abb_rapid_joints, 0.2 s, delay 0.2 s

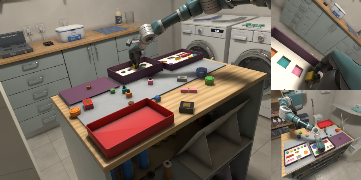R joints 88 29 -119 55 -119 45 -105, 759 -257 45, 6 -5 -100, 91 -41 8, 10, tips 15 29 124, 16 63 125, 6 45 62, -10 43 56, -22 42 51. Torso joints 728. Base. Camera 158 695 449, 49 -75 -45, -86 -50 -10
MoveAbsJ [88.5,28.8,-118.5,55.4,-118.8,45.2,-105.4], vmax, fine, tool0;
g_MoveTo 10.3;
Set_thumb [15.3,28.8,123.7];
Set_index [15.9,62.9,124.8];
Set_middle [6.4,45.3,62.5];
Set_ring [-10.3,43.0,56.1];
Set_little [-22.1,42.1,51.0];
Set_torso [728.3];
Set_base [0.0,0.0,0.0];

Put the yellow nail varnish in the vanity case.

MoveAbsJ [89.5,29.3,-118.4,56.5,-118.6,46.0,-105.7], vmax, fine, tool0;
g_MoveTo 0.0;
Set_thumb [16.8,38.9,121.1];
Set_index [16.5,54.0,122.3];
Set_middle [6.4,44.6,63.3];
Set_ring [-10.6,42.4,55.6];
Set_little [-21.6,41.7,50.9];
Set_base [0.0,0.1,0.0];
